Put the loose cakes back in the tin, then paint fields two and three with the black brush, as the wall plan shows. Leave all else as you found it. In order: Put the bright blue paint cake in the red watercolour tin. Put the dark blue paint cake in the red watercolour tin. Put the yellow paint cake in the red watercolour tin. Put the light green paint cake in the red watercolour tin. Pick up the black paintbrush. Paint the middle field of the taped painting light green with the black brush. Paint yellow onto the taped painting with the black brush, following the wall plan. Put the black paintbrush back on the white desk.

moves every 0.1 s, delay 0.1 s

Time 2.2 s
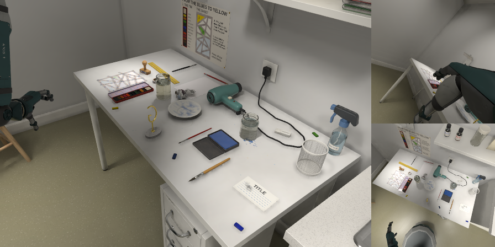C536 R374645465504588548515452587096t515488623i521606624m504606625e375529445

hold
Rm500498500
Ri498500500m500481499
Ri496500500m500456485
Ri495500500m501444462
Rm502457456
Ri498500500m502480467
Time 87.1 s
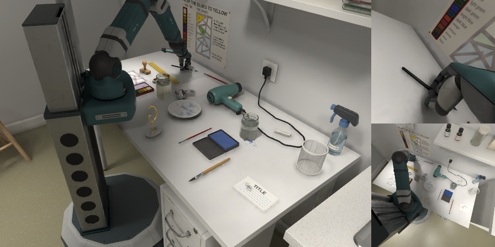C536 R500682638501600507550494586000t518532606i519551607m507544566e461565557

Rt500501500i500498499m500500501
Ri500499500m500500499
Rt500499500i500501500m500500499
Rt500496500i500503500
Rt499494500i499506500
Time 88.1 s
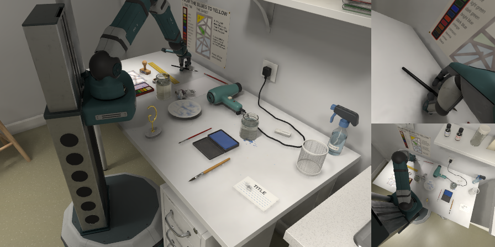C536 R500682638501600507550494586012t517526606i518563607m507543571e461565557

Rm500501503
hold
Rt501500500
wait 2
R500494499t500501500
R500489498499499499500t500503499i500498499m500500498
R499493497499498498500t500504499i500497499m500500497
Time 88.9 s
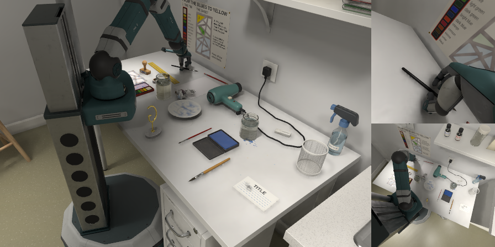C536 R500680638501600506549494587011t518528606i518563607m507544573e461564556

R499502496499497498500m500500497
R499508497t500501501i500502501m500500502
R499508499m500500502
R500505500
R500502500m500500501
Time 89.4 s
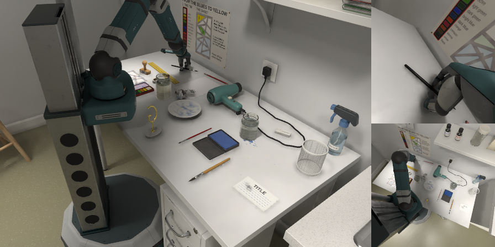C536 R500682637503600505547494588008t517530606i518563608m507544573e461565557

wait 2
Rt500505500i500495500
hold
Ri500495500
Ri501495500
Ri501495500
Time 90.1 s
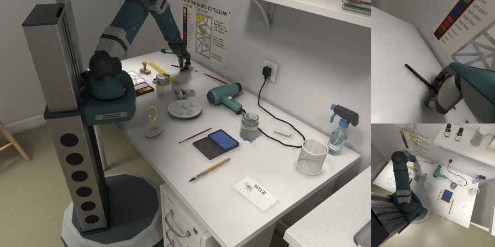C536 R500683637503600505547494588001t518535606i518559608m507543574e461565557

Rt500501500i501495500
Rt500499500i500499500
Rt500500499i500499499
Rt500502499i500498498m500500497
hold
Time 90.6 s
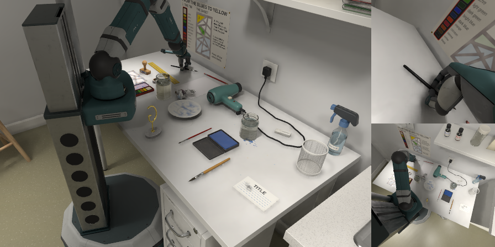C536 R500683637503600505547494588000t518535606i519555608m507543574e461565557

Rt500503499i500497499m500500497
R500499500m500500497
R500496500m500500497
R501491500t501503499i501497499m500500497
R501487500m500500497
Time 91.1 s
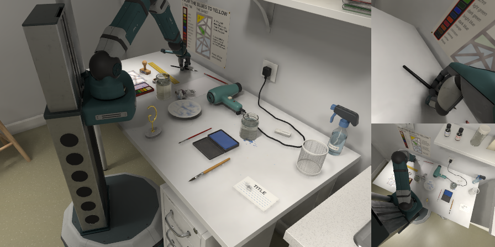C536 R500682637503600505547494588000t517536606i519554608m507544569e461564556

R500486500m500500497
R500491500i500497498
R500496500
Rm500501499
hold
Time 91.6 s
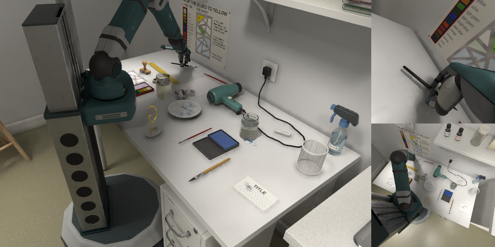C536 R500677637503600505547494588000t518536606i519554608m507544565e460561554

R500498500
R500488499
R500475499
R500461499
R499455499
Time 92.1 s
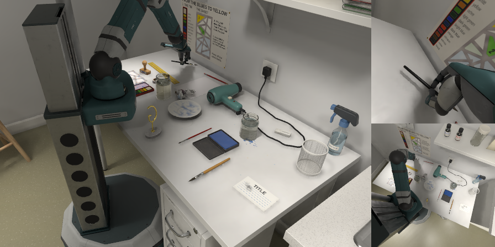C536 R500670637503600505547494588000t518536606i519554608m507545565e458556550

R499460499
R500471500
R501485500
hold
R500500500
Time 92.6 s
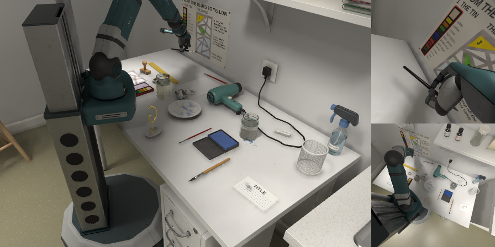C536 R500655636503600505547494588000t518536606i519554608m507545565e455550545

hold
B500500500
B494500502
B482500504
B469500504
B457500502
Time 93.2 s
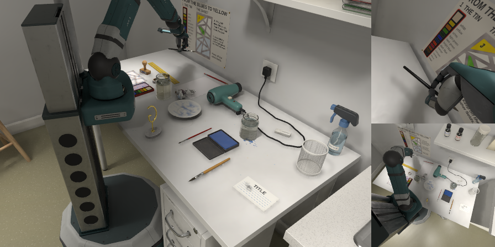C536 R492655638503600505545494589000t518536606i519554608m507545565e447550545

B447501504
B440501506
B436501510
B434501513
B435501513
